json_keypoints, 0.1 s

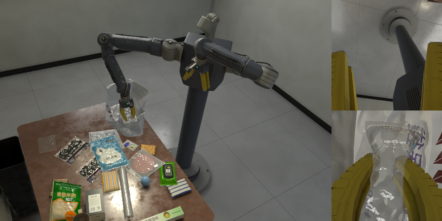R 310 -418 42, 25 28 -93, 61 -79 -7, 24. L 366 -3 503, 0 0 -100, -45 -89 0, 110. Camera 1722 84 1456, -74 -13 -66, -25 96 9
{"right": {"points": [280.4, -450.9, 153.8, 297.1, -400.3, 44.1, 323.7, -434.9, 40.9]}, "left": {"points": [365.6, -3.3, 622.8, 336.5, -61.7, 502.9, 394.7, 54.7, 502.7]}}

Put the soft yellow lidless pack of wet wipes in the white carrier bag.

{"right": {"points": [280.4, -450.9, 139.6, 285.8, -384.9, 31.2, 336.9, -451.0, 25.7]}, "left": {"points": [365.6, -3.1, 622.8, 336.3, -61.6, 503.0, 394.5, 54.9, 502.7]}}
